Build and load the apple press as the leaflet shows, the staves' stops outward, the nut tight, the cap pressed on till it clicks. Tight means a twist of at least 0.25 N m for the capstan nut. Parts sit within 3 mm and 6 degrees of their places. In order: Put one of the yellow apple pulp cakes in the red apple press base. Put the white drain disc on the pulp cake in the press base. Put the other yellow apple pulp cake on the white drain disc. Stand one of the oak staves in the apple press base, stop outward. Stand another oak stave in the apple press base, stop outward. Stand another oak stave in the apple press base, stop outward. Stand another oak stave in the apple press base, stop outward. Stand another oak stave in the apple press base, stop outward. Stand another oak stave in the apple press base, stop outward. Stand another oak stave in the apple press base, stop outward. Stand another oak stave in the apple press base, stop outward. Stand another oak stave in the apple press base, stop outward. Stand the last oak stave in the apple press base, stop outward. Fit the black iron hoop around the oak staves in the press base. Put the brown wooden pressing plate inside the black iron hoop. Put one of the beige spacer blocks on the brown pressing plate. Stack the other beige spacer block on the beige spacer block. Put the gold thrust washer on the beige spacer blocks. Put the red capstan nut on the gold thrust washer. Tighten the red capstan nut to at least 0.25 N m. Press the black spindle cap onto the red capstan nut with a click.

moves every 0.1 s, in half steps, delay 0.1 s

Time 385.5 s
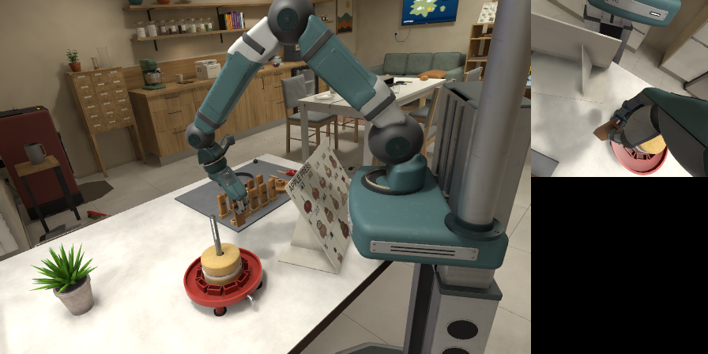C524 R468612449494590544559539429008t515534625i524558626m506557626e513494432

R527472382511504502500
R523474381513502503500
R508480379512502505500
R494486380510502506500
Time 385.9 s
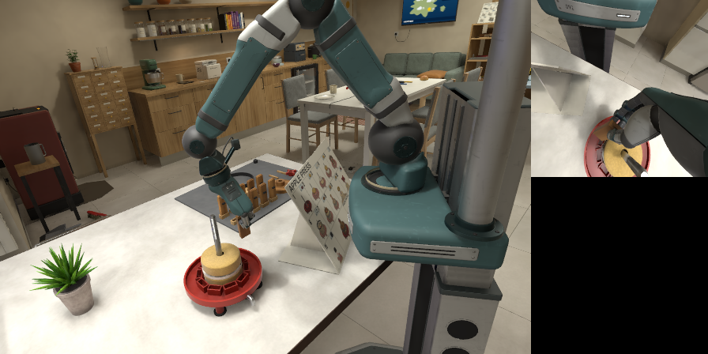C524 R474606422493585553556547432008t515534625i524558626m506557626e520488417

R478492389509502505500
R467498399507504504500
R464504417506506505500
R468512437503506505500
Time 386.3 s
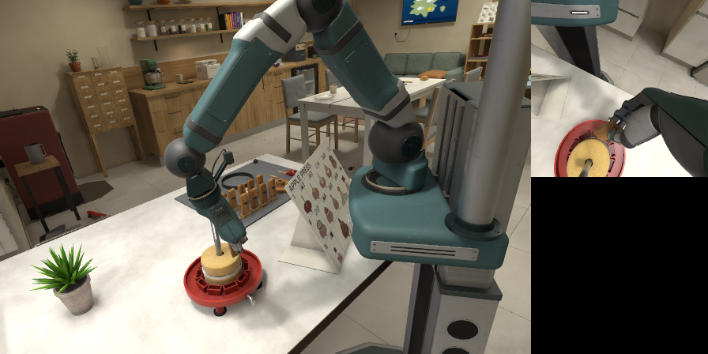C524 R469604398492580559553554434008t515534625i524558626m506557626e520489405

R474532466502506504500
R480554493500506503500
R482564511500506500500
R487564518500506500500
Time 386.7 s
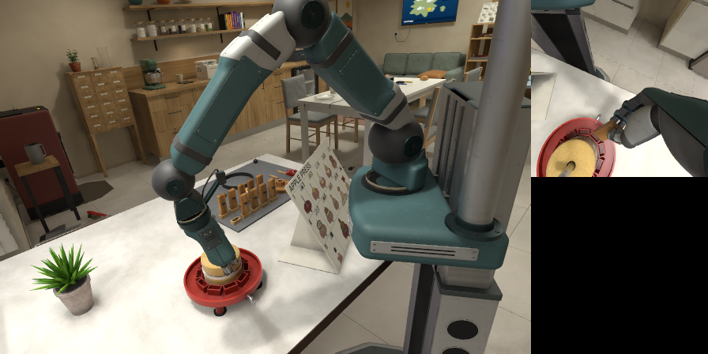C524 R465613392493579561548556433008t515534625i524558626m506557626e514495400

R492554515
R496540510499502501500
R499522504
hold
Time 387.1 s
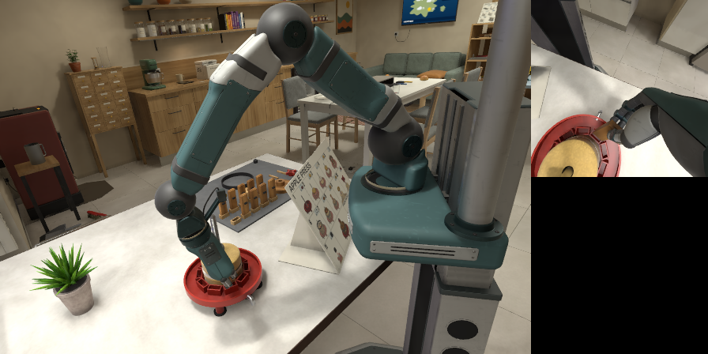C524 R463623395494579561546556431008t515534625i524558626m506557626e507501399

hold
hold
R501502508
R500506516
R498508520499500501500
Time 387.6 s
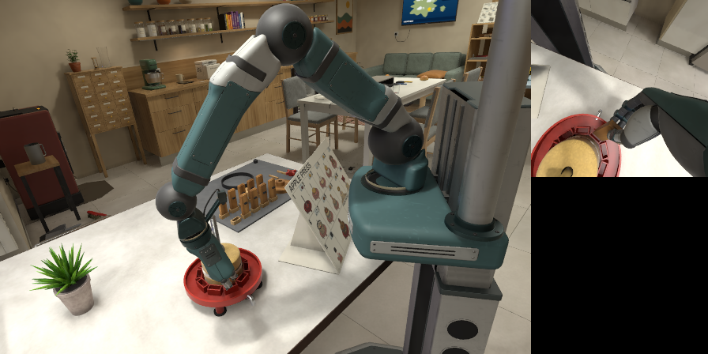C524 R463623395494579561546556431008t515534625i524558626m506557626e507501399

R498508517
R501510508
R501512501
R502508494500498500500
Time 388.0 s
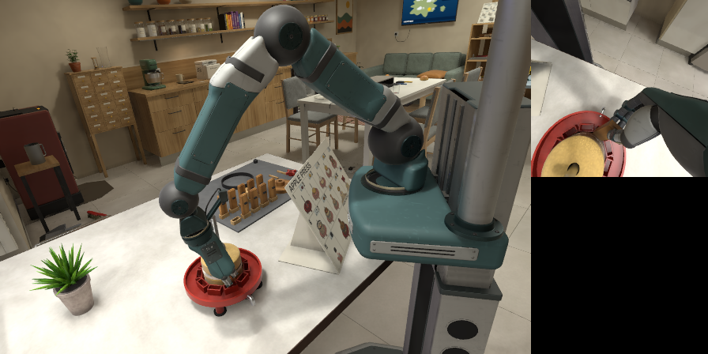C524 R463625398494580560546556431008t515534625i524558626m506557626e506502401

R502504491500496500500t500508497m500496498
R498500490
R493500493
R493504499
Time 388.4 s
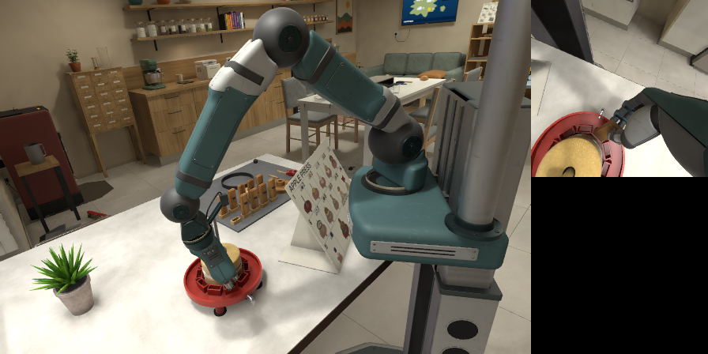C524 R463627397493580560547556432008t515534624i524558626m506557626e505503400

R496506504t500505499i500497499m500496499
R499504507500502500500t500502500i500499500m500499500
R501502508t500499500i500501500m500501500
R504502511500502500500t500497500i500504500m500503500
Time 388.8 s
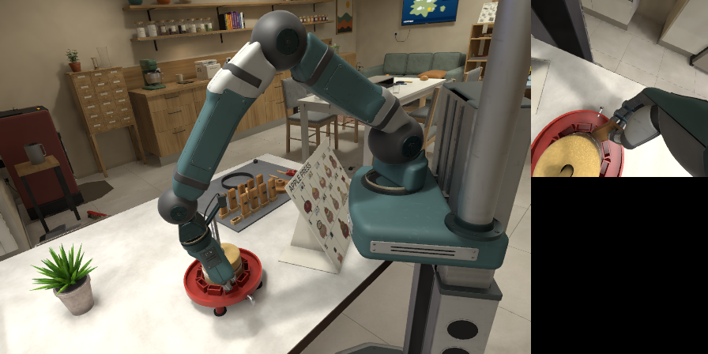C524 R462627397493580560547556431009t515533624i524558626m506557626e504503400

R505502515500504500500t500495500i500506500m500505500
R505500518500504500500t500493500i500508500m500509499
R504500520500506500500t500497500i500505500m500506499
R500500521500506500500
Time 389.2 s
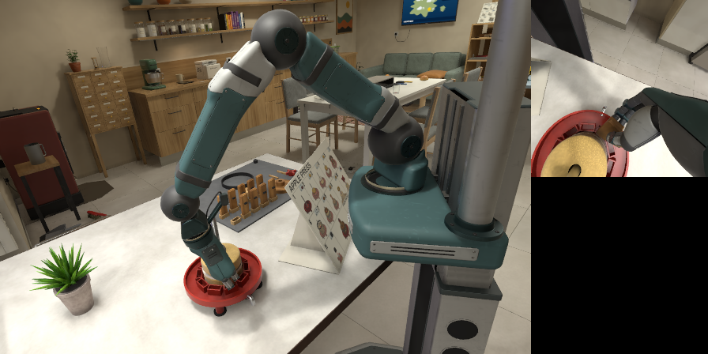C524 R463628400495580560545556430020t515529624i524564626m506563626e504503402

R496502523500506500500
R494504522500506500500
R493506520500506500500
R492510515m500507504
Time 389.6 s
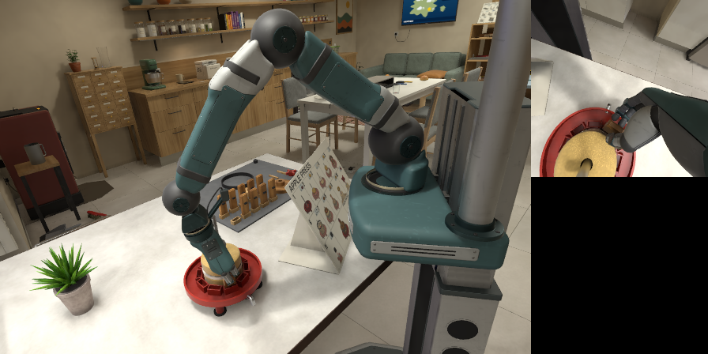C524 R462627405497580560542556428020t515527624i524566626m506560622e504503405

R495510512500504500500m500509505
Rt501503500m500511507
R499510501m500513508
Rt501505499m500515508
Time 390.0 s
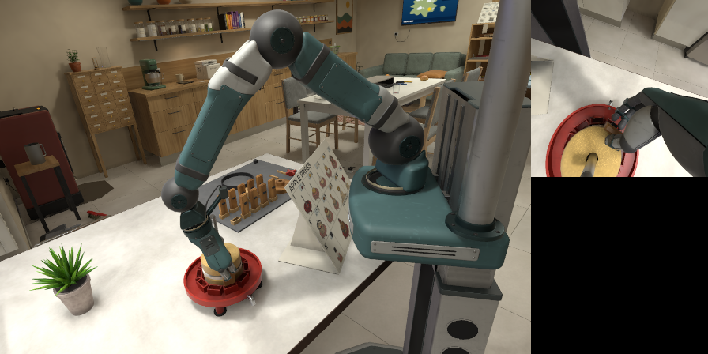C524 R461627407498580560540556427023t514524625i524566626m506558621e503503406

Rt501506499m501517508
Rt501507499m501518508
Rt501507499m501520509
R503512500500500500500t501504499i500503500m500524509
R504510501496496510500m500526508
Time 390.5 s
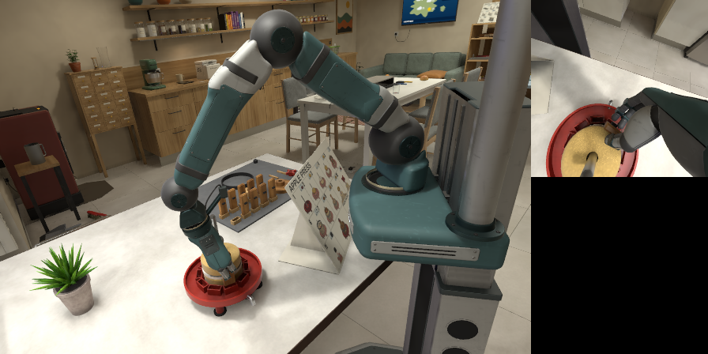C524 R461627407498580560540556427022t515525625i524566626m506559622e503503406

R507506504493492523500m500528508
R510504506493490529500t500502499m500529507
R509504508495490527500t500501499m500529506
R506506505497492516500t500498500m500527505
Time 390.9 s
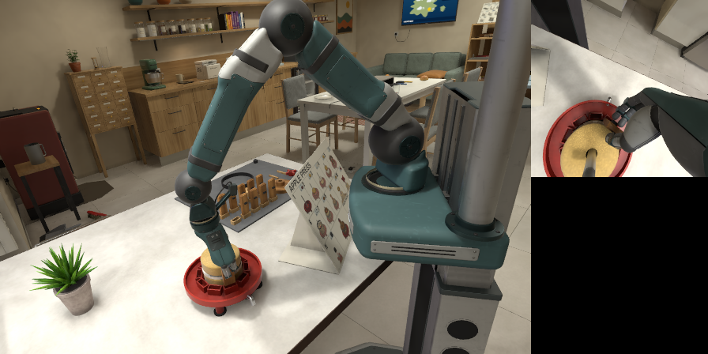C524 R461626408484581557535559427024t516528624i524569626m506565625e509497408

Rt500497501m501525505
R499512504500500500500m501523504
Ri499497499
Rt500499500m501521504
